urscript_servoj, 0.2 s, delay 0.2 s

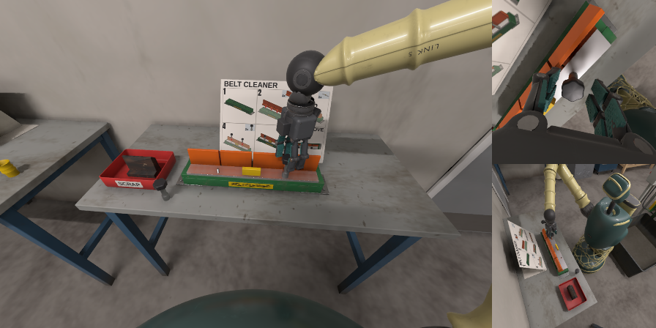R joints 157 40 37 128 129 66 132, 534 -179 941, 0 0 -100, -97 -24 0, 58. Torso joints 431. Camera 134 -9 1286, 74 -7 -67, -10 -99 0
servoj([2.7321, 0.6913, 0.6488, 2.2368, 2.2571, 1.1460, 2.3075])
rq_move(123)
set_torso([0.431])

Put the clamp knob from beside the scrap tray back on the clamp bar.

servoj([2.7344, 0.7188, 0.6960, 2.2150, 2.2707, 1.2110, 2.3098])
